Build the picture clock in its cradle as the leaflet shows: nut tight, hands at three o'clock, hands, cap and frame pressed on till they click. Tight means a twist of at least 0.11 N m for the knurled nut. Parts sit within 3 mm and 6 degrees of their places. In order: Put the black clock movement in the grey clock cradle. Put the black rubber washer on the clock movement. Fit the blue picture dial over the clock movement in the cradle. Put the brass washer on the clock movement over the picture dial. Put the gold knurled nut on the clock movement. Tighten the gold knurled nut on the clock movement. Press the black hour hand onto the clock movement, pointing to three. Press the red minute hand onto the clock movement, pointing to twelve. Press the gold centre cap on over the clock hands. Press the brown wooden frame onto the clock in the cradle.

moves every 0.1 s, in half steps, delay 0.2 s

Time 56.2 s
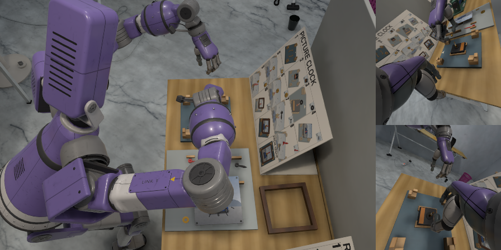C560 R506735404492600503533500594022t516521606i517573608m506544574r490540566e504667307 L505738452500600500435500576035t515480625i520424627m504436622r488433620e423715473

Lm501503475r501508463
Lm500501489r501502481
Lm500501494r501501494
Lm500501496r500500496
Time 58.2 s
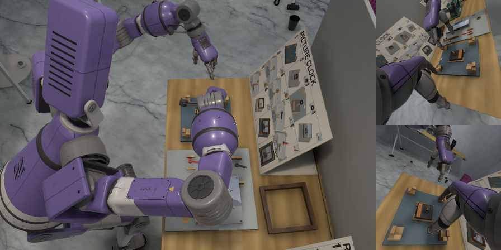C560 R509731396492600503529499596052t515500625i515589625m506544574r490540566e503667300 L504734442501600501439500579054t515501625i515407625m506456574r490460566e425714473

R541510405505484502500t500512500i500488500e478546416 L485502389503518497500t500488500i500513500
R540510408503486503500t500511500i500488500 L486504391503518497500t500489500i500512500
R539510406505486502500t500510500i500488500 L485506389503516497500t500490500i500512500
R539510406505486502500t500509500i500495500 L486504391501514497500t500491500i500512500
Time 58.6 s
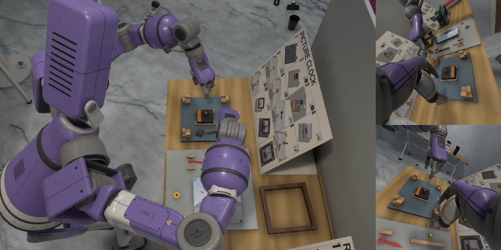C560 R518733376490599507518495598030t515514625i515574625m506544574r490540566e500677280 L501734419503600504450498587033t515487625i515423625m506456574r490460566e430716470

R539510406503486503500t500510500i500495500e471532449 L485504389501516497500t500491500i500505500
R537510407503486503500t500501500i500498500e473522459 L486506391503516497500t500490500i500505500
R539514406505484502500t500507498i501489497m500500499r500500499e476520467 L488506391503516497500t500497499i500506499
R541516405505484502500t500502500i500499500m500500501r500500501 L487504389501516497500t501488497i502517496m500500497r500500497
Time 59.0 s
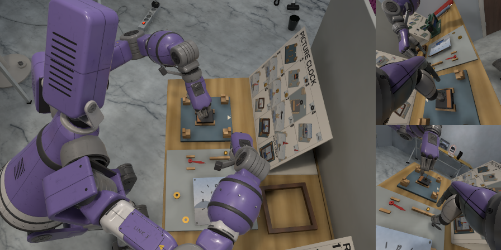C560 R526735356487599510509492599015t515525625i515565625m506544574r490540566e494686267 L498735395506600506461497592016t515476625i515434625m506456574r490460566e440718463

R536522414503486503500t500504500 L487504389501516497500t500497500i500501500m501500500r501500500
R530526425503490501500t500502501m500500501r500500501 L485504389500516496500t501492499i501504499m500500499r500500499
R519528451500494500500t500507498i501493498m500500499r500500499 L485506389500516496500t500503501i499492502m500500502r500500501e550494432
R508528477498496501500t500502500i500501500m500500499r500500499 L485506389502516495500t499502501r500500501
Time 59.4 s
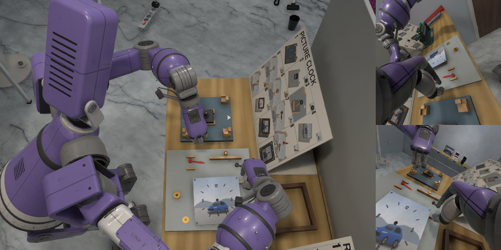C560 R534738337484598512498487599010t515528624i515563625m506544575r490540567e489690261 L495736371509599507472496596003t516468624i516443624m507457573r490460565e453719450

R502520495i500502500 L486506391502518495500t499503501
L485510389502518495500
L486514398500518496500
L487518406501516497500e527476435
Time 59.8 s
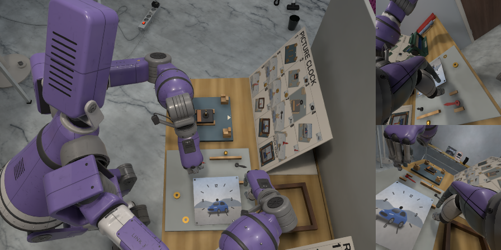C560 R536743332484598512496488599007t515531624i516563625m506544574r490540566e489692260 L493737347513599507484495599007t515470625i516438625m506456575r490460566e464718434

L493524436499512498500e519466466
L497528471497508499500e508474494
L499520492
hold
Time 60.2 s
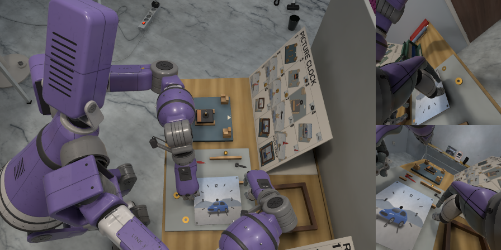C560 R536743332484598511496488599008t515531624i516563625m506544574r490540566e489692260 L491742330515599507494494600007t515469624i516437625m506456575r490460566e470713420

hold
hold
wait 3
R497514497 L501514502502500499500e500488506
R494526496502500499500 L503526501e501484508
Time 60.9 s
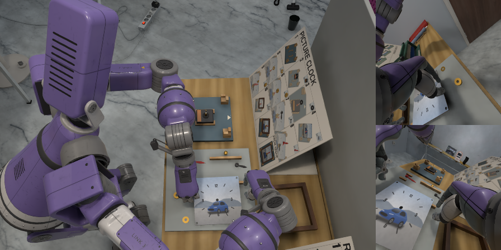C560 R536743332484598511496488599008t515531624i516563625m506544574r490540566e489693260 L490743329515599506495495600007t515470625i516437625m506456575r490460566e470712421

R495530498 L505530502e499494507
R496528500 L503528501
R498524501 L501522502
R498518501 L500514500
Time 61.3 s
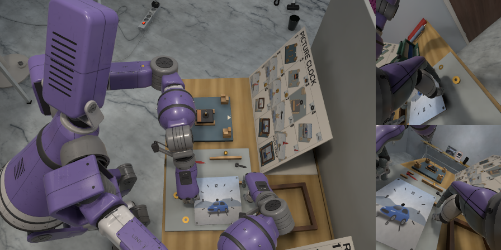C560 R535748331484598512496487599008t515531624i516563625m506544574r490540566e488694260 L491748330516599507495494600007t515470625i516437625m506456575r490460566e470711422

R500508500 L500508500
R500502500
hold
hold
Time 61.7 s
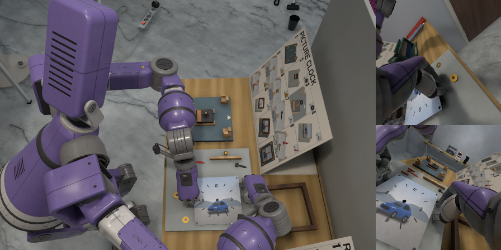C560 R535751331484598512496487599008t515531624i516563625m506544574r490540566e488695260 L491751330516599506495494600007t515470625i516437625m506456575r490460566e469712422

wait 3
R497502499 L502502499501502502500e502494499
R496504500498500501500 L506504498e504488498
R493504499 L506504498e503484503
R493504499 L506502500e503484503
R493504499t501499500 L509502501i499498500e502488504
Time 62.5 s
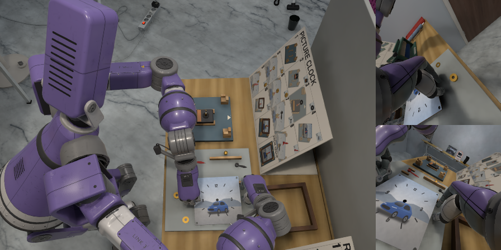C560 R534752331484598512496487599008t515531624i516563625m506544574r490540566e488695260 L491752330515599507496494600007t515470625i516438625m506456575r490460566e470711422

R491502499 L509502501
R491502499t502498501 L509502501
R491502499t502499500 L510500503i499497501e501490502
Rt502504499i501496499m500500499r500500499 L510500503e502488504
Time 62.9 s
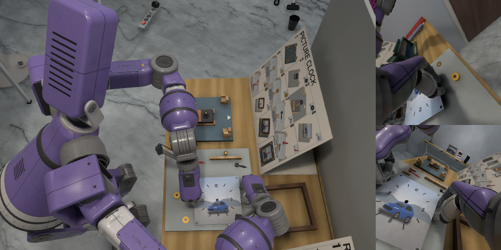C560 R533752331484598511496488599008t514531624i515564625m506544574r490540566e487695259 L493752329515599507497494600007t516469625i515438625m506456575r490460566e470709422

Rt502506499i501494499m500500497r500500497 Lt497501500e501494502
Lt496501500
Rt503505499i501494499m500500497r500500497 Lt495502500
Rt503502500m500500497r500500497 Li498497501
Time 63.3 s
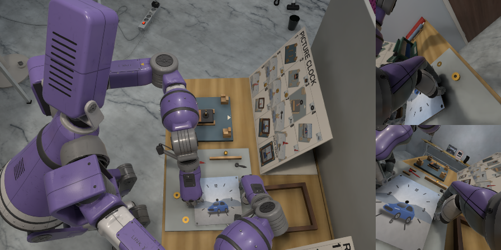C560 R533752331485598512496488599006t513533623i515563625m506544573r490540565e487695258 L493752329514599506497494600007t518469624i516438625m506456575r490460566e470707422

Rt502500500i500497499m500500497 Lt494502500
R491502499t502498501i500499500r500501498
R491498499t502497501m500499500r500501500 L508496503499498498500i498496500
R492490501498498501500i500499500m500499501r500500502 L508490503497498497500t494502499
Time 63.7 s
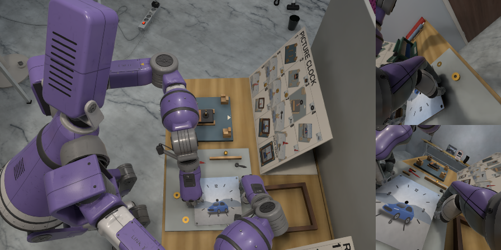C560 R533752331485598512496488599002t513536623i515562625m507544569r490540561e487695258 L493752329514599506497494600007t517469624i516438626m506456575r490460566e470707422

R492480501492498501500i500499500m500500502 L510480503490500497500
R492476501486498502500t502497501m500500502r500500503 L510472504487500499500t493503500
R493476503486498502500m500500502r500500502 L509472507487498499500
R493480503487498501500m500500502e507480506 L509476505488498498500t497500500i500502499m500500499
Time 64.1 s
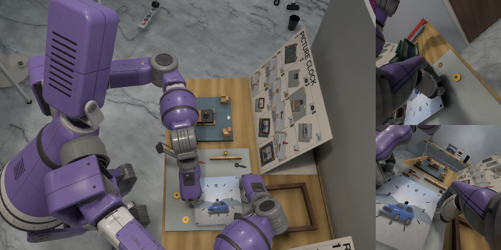C560 R533749331485598509497490599004t513534624i515563625m507543569r490541562e487694258 L493750329515599503497497600007t517468624i515436625m506456575r490460566e470707423

R492488501i500499499r500500501 L508484503t499495499i501507498m500500497r500500497
Lt499494498i501508498
R493502499m499500501r500500501 Lt499494498m500500497r500500497
R493502499499500503500i500499500 Lt498496499m500500497r500500497
